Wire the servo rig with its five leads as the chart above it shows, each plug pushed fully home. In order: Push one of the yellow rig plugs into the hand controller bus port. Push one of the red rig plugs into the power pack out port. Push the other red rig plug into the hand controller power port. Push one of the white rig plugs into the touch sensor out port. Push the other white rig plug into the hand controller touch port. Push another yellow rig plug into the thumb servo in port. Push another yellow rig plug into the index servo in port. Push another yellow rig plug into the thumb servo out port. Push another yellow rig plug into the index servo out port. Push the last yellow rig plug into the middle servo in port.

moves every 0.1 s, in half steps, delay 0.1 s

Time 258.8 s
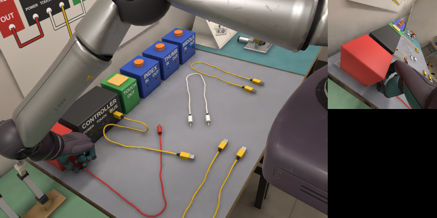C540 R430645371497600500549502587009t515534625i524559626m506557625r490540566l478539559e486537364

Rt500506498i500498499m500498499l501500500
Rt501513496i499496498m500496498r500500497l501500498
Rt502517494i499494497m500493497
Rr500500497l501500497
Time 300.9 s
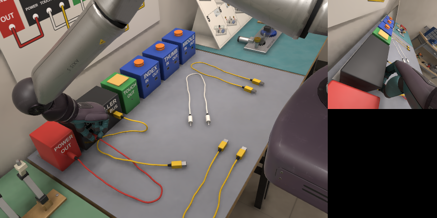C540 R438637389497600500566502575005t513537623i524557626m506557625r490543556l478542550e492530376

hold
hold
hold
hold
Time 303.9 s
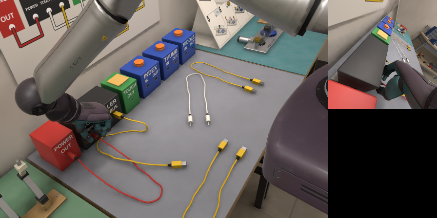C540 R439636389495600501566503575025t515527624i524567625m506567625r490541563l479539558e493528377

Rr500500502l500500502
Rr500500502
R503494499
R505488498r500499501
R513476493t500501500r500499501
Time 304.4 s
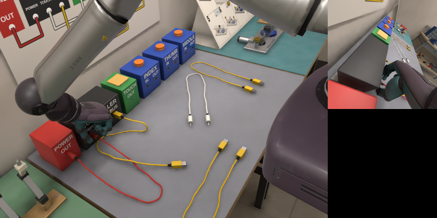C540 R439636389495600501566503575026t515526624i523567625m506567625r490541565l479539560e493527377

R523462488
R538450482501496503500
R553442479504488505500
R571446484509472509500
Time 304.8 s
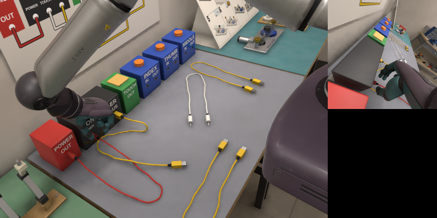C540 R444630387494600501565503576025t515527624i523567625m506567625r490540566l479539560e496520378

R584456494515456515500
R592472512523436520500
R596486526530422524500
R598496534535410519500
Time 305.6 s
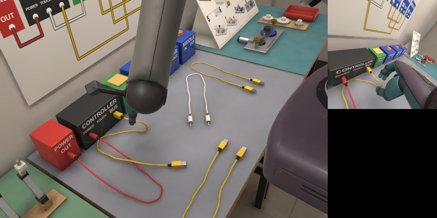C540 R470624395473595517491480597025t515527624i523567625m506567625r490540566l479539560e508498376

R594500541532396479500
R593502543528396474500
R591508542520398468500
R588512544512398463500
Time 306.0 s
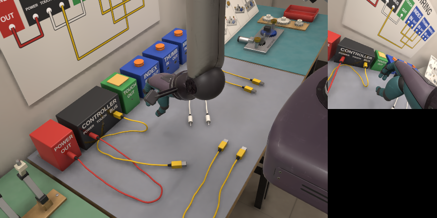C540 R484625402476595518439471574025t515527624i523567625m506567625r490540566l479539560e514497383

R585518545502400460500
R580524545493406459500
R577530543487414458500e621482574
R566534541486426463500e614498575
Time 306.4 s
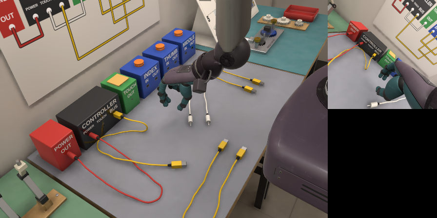C540 R495628408489599507407488535025t515527624i523567625m506567625r490540566l479539560e528493393

R556536538489440471500
R540534531493458480500
R525532521495476488500
hold
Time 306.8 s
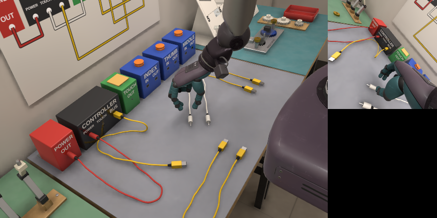C540 R503634412502600500400502509025t515527624i523567625m506567625r490540566l479539560e539495401

R505512503
R502504501500498500500
hold
hold
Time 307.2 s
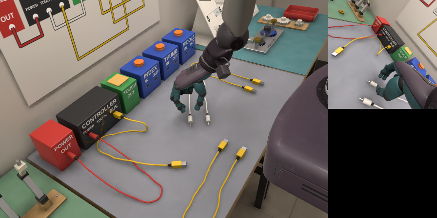C540 R504636413503600499400503507025t515527624i523567625m506567625r490540566l479539560e540497403

hold
hold
hold
R499498497
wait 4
R500508500
R502518501
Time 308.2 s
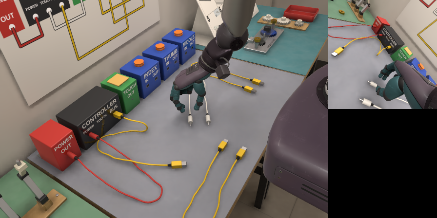C540 R504635413503600500400503507025t515527624i523567625m506567625r490540566l479539560e539497403

R502534501500502500500
R503544502
R503546502
R504540500
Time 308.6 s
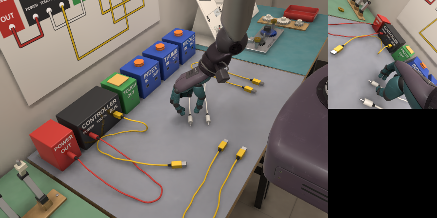C540 R504640413503600499400503508025t515527624i523567625m506567625r490540566l479539560e537502406

R503528499
R501518498
hold
hold
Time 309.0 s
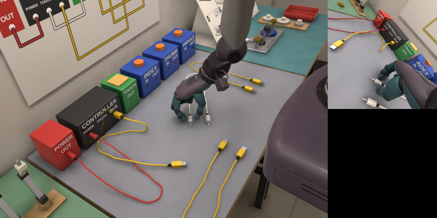C540 R504645413503600499400503508025t515527624i523567625m506567625r490540566l479539560e536506407

hold
R503502499t500504500i500496500m500495500
R505500498
Rt500504500i500496500m500495500
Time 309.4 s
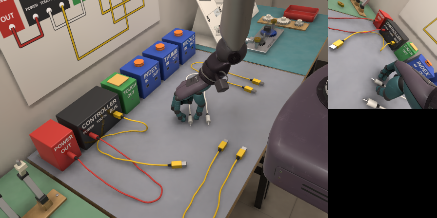C540 R503645413502600500400502508019t515530624i523564625m506563625r490540566l479539560e536506408

Rt500504500i500495500m500495500
Rt500504500m500495500
Rt500504500i500495500m500495500
Rt500504500i500495500m500497500
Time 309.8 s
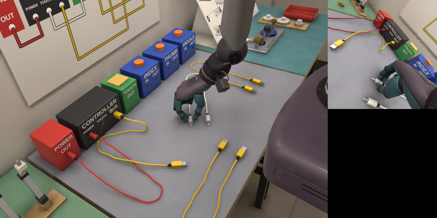C540 R504645413502600500400502508010t515534624i523559625m506558626r490540566l479539560e536506408

Rt500499500i500495500m500501500
Rt500504499i500498499m500498499
Rt501510497i499497498m500495498r500500498l500500498
Rt502517495i499495498m499492497r500500497l501500497
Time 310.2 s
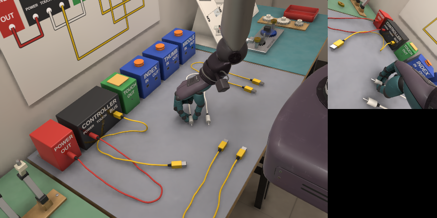C540 R504645413502600500400502508008t515534625i524557625m507557625r490540566l479539559e536506408

Rt502517494i499493497r500500497
Ri499492497m499492496r500500497l501501497
Rr500500497
Rr500500497l500500498
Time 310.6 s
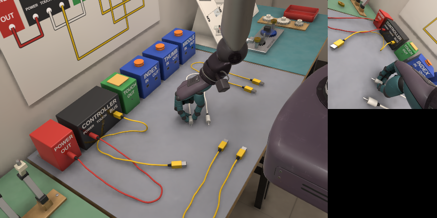C540 R504645413503600500400503508006t515536624i524557625m506556625r490540561l479540556e536506408

Rr500500497l500500498
hold
Rm500493497r500501497l500501498
hold
hold
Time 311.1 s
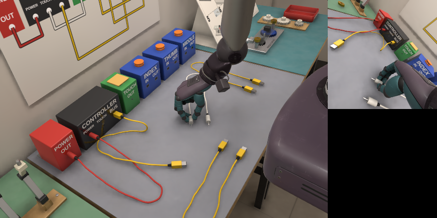C540 R504645413503600500400503508006t515536624i524557625m506556625r490540558l479541553e536506408

R501492498i498492497r499501499l500501498
R501484498
R500466500502502501500
R500450500503506504500r500502499
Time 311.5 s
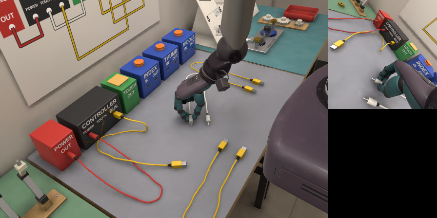C540 R504643413503600500400503508006t515536624i524558625m506557625r490541556l478542551e537504407

R496436500505514507500
R491432500509526512500
R482434499514544519500
R474442502518560529500
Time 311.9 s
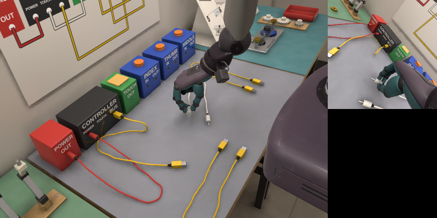C540 R502634413497600503402497519006t515536624i524558625m506557625r490543556l478542551e538496401

R469452503520576534500
R467460507520586538500
R466468511513592539500
R465476510506594538500
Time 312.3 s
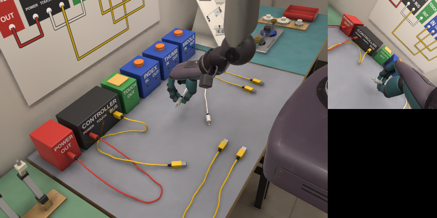C540 R496627414482597516421476556006t515536624i524558625m506557625r490543556l478542551e529496396

R462486511497598535500
R457492511487598532500
R456498510480600528500
R453500510475600525500
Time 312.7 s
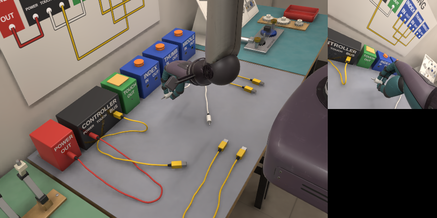C540 R489625417476594524463468587006t515536624i524558625m506557625r490543556l478542551e522499393

R451506509470600517500e472500475
R449510510465598510500e480500482
R449518510459596500500e485510494
R447524509455592491500e487528511
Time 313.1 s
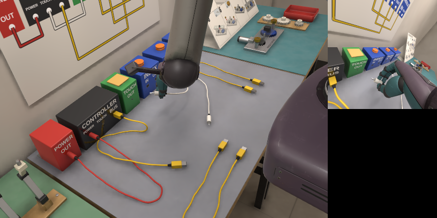C540 R482626420481596520515482597006t515536624i524558625m506557625r490543556l478542551e518499390

R447530509455586486500
R449536508460578482500
R457540508466562483500
R466540508474546485500
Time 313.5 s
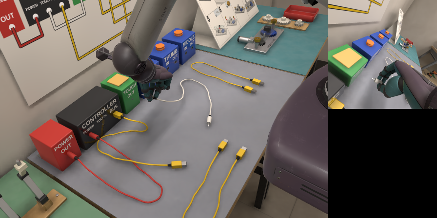C540 R475631421494600505553499584006t515536624i524558625m506557625r490543556l478542551e515508394

R476536507484528491500
R484528507
hold
hold
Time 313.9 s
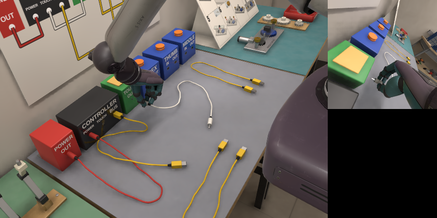C540 R471636422498600498563502577006t515536624i524558625m506557625r490543556l478542551e513515397

hold
R502500501
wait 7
R502498501
R499498502
R495498504498502499500
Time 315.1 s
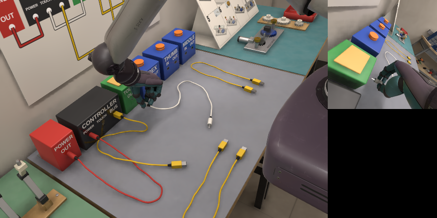C540 R471637422498600499563502577006t515536624i524558625m506557625r490543556l478542551e512516397

R493498505
R490498506
R490498506
R489498508
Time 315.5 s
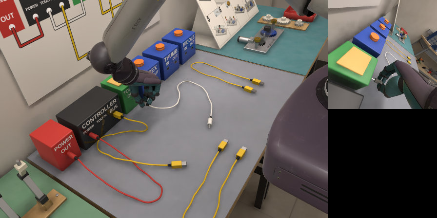C540 R470637423499600498564502577006t515536624i524558625m506557625r490543556l478542551e512517397

R489498508
R489500508
R490498506
R492498507
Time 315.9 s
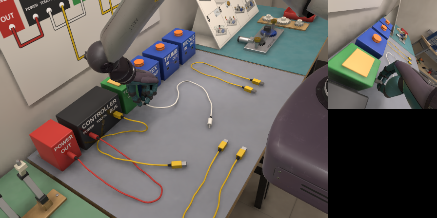C540 R468637424499600498564502577006t515536624i524558625m506557625r490543556l478542551e511518397

R495498504
R495498504
hold
hold
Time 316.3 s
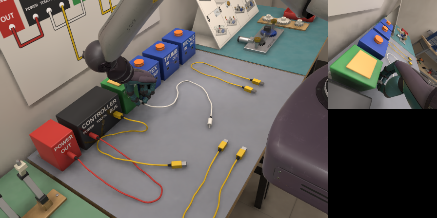C540 R467637425499600498564502577006t515536624i524558625m506557625r490543556l478542551e511519397

R499500502
hold
hold
hold
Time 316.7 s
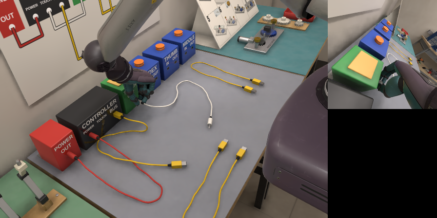C540 R466637425499600498564502577006t515536624i524557625m506557625r490543556l478542551e511519397

Rt502517494i498490496m500490495
R500498500t502519493i497489496
R499496502t502520493m499489495
R495496502501500498500t502520492i498489496m499490495
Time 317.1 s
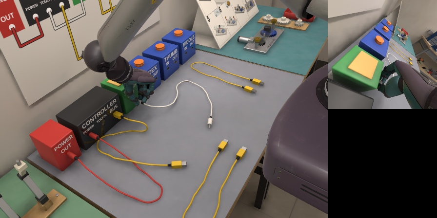C540 R466637425499600498564502577006t515536624i523557625m507556625r490543556l478542551e511520397

R494496503
R491498504
R488498505
R485496506
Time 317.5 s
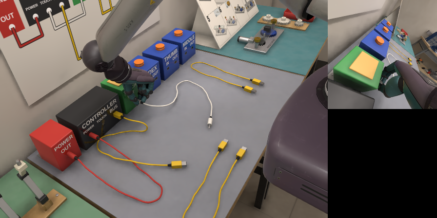C540 R466636426500600498564502577006t515536624i524557625m507556625r490543556l478542551e510520397

R488498505
R485496506
R483496506
R480496507
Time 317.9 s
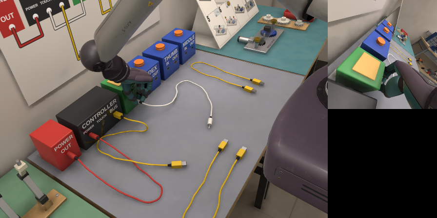C540 R465637426501600498565501576006t514537624i524557625m507557625r490543556l478542551e509522397

R480496507
R480496507t504519493m499489495
R481496505
R478494506
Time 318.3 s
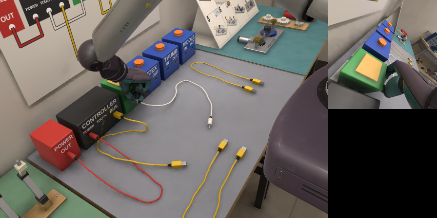C540 R463637427501600498565501576006t514537624i524557625m506557625r490543556l478542551e509523397

R477494508t503520492i498490496
R501498498500500500500
R501498498501500503500
hold
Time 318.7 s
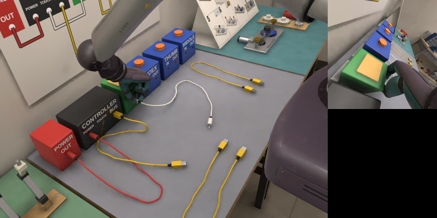C540 R463636427501600498565501576005t514537624i523558625m506557626r490543556l478542551e509523397

hold
hold
R498498499
R498498499501498503500
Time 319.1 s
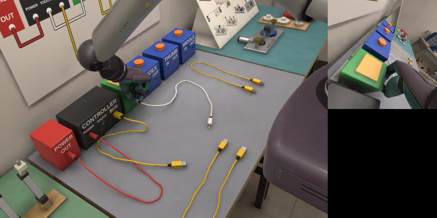C540 R463637427501600498565501576005t514537624i523558625m506557626r490543556l478542551e509522397

R501498498
R502498497
R504498497
R506498497
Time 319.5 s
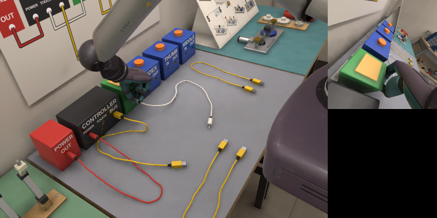C540 R464637427500600498565501576005t515537624i523558625m506557626r490543556l478542551e509522397

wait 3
Rt501519492m499490495
Rt500509497i499495498m500495498
Rt500499500i500501500m500501500
Rt500498500i500502500m500502500
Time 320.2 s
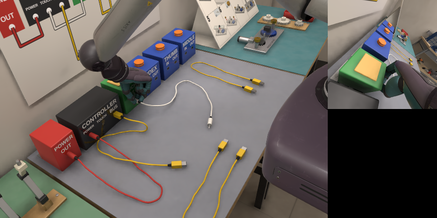C540 R464636427500600498564502577006t515536624i524558625m506557626r490543556l478542551e510521397

Rt500496500i500504500m500504500
Rt500491500i500508500m500510500r500498502l500499502
Rm500508500r500499504l500499503
Rt500495500i500504500r500497504l501498506
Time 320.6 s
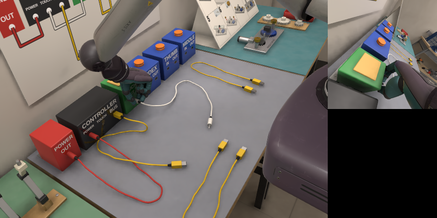C540 R464636426500600498564502576020t515530624i524565625m506565626r490542557l478541552e510521397

Rr500499506l500500504
R503496499r500500504l500500502
R503494499r500500504l500500502
R506484497
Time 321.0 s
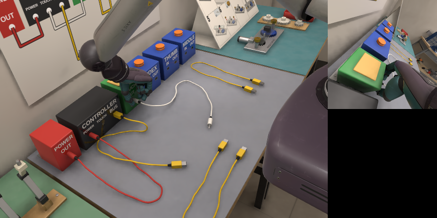C540 R464636426500600498564502576026t515527624i524567625m506567626r490541563l478540556e510521397

R513474493r500500502
R525460484499498502500l501500501
R540450477501496503500r500500501
R555444471506486506500l500500501
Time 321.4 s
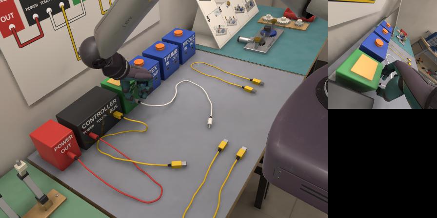C540 R466633425499600498564502577026t515526624i524567625m506567626r490540565l479540558e513515397

R568448465513474510500l500499501
R576462467522456514500
R579476469532440520500
R583488471537426520500
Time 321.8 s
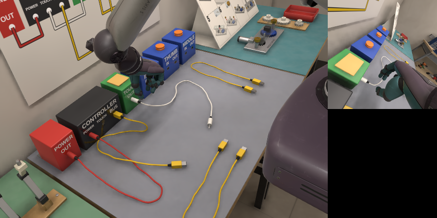C540 R475625421494600506552498585026t515526624i524567625m506567626r490540566l478539559e518501392

R583496471539416517500e506462469
R581500470537410507500e503488490
R578502470533406498500
R577502472528402491500
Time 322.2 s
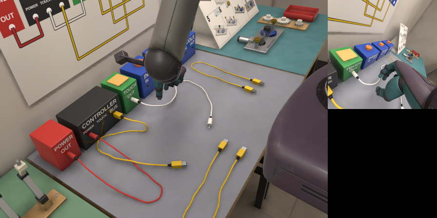C540 R487624418481596521512481597026t515526624i524567625m506567626r490540566l478539559e519497389

R577502472526400482500
R577502472520400477500
R576506474514400471500
R573510476505402466500
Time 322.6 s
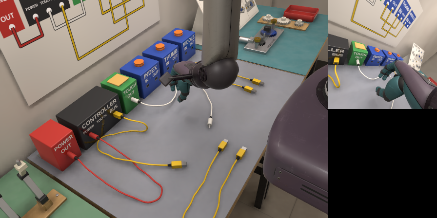C540 R499625415479595524460470587026t515526624i524567625m506567626r490540566l478539559e523498393

R572516478495404463500
R569522483487406461500
R567528487480412462500
R561534493478422465500
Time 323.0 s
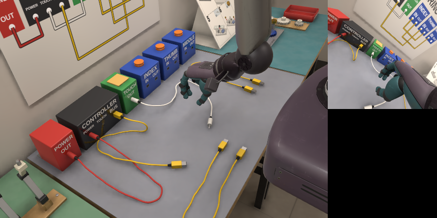C540 R509627411488598513419483556026t515526624i524567625m506567626r490540566l478539559e533494397

R552538497480438470500
R539538499486456481500
R525534500491472488500
R512524500
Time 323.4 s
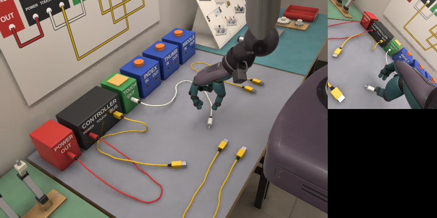C540 R517633409500600500404500528026t515526624i524567625m506567626r490540566l478539559e539495401

R504514500
hold
hold
hold
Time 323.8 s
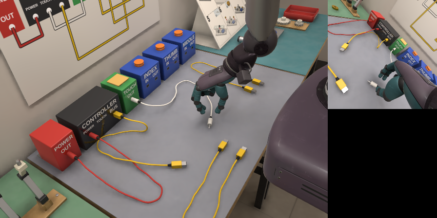C540 R518636409502600499403502524026t515526624i524567625m506567626r490540566l478539559e539496402

hold
R502508501500502500500
R503518502500504500500
R504532500501506498500
R504542500
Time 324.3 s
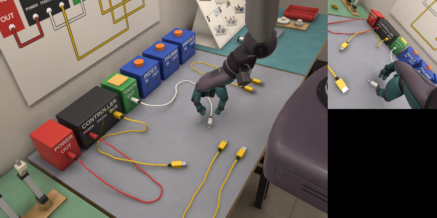C540 R518638410502600499403502525026t515526624i524567625m506567626r490540566l478539559e538498404

R504544500
R503538499502502501500
R502528501
R501518498
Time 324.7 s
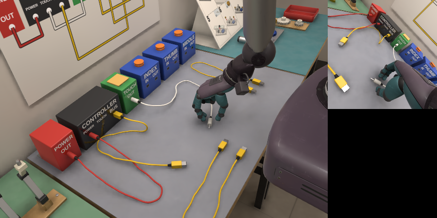C540 R519644410502600499404502527026t515526624i524567625m506567626r490540566l478539559e536505407

hold
hold
hold
Rt500504500i500496500m500495500
R502500497
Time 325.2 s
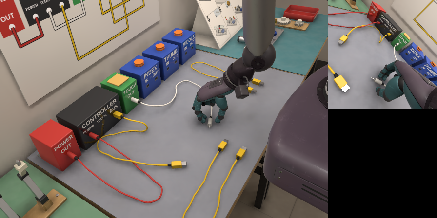C540 R518645410502600500404502527025t515527624i524566625m506567625r490540566l478539559e536506407

Ri500496500m500495500
Rt500503500i500495500m500495500
R502500497t500503500i500495500m500495500
Rt500503500i500495500m500495500
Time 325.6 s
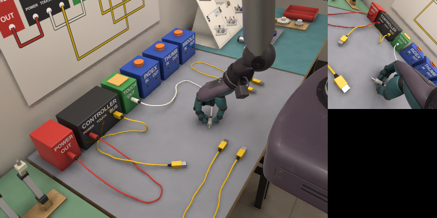C540 R518645410502600500404502527014t515531624i524561625m506560625r490540566l478539559e536506407

Rt500503501i500495500m500495500
Rt500503501i500495500m500495500
Rt500499500i500494500m500500499
Rt500506498i499498499m500498499
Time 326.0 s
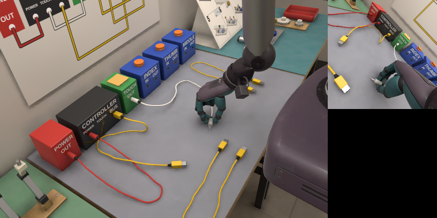C540 R518645410502600500404502527008t515532625i524556626m506555626r490540566l478539559e535506407

Rt501513496i499497498m500496498r500500498l500501498
Rt502518494i498494497m500493497r500500497l501500497
Rm499492496r500500497l501501497
Ri498492497m499491496r500500497l501501498
